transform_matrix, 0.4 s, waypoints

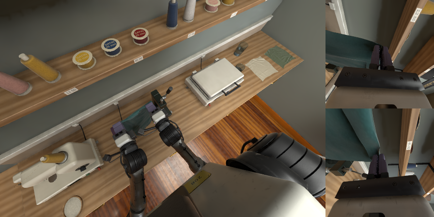R 411 -93 514, 99 1 -14, 14 0 99, 3. L 409 80 516, 99 0 -13, 13 -1 99, 7. Base. Head -34 69. Camera 206 -31 1012, 30 -20 -93, -56 -83 0
right matrix: -0.007 0.136 0.991 0.411 1.000 -0.001 0.007 -0.093 0.002 0.991 -0.136 0.514; gripper: 0.003
left matrix: -0.001 0.128 0.992 0.409 1.000 -0.006 0.002 0.080 0.006 0.992 -0.128 0.516; gripper: 0.007
base: 0.000 0.000 0.000
head: -0.595 1.200

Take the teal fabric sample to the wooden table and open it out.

right matrix: -0.007 -0.055 0.998 0.449 1.000 -0.008 0.007 -0.094 0.007 0.998 0.055 0.604; gripper: 0.005
left matrix: -0.002 -0.065 0.998 0.446 1.000 0.000 0.002 0.078 0.000 0.998 0.065 0.606; gripper: 0.005
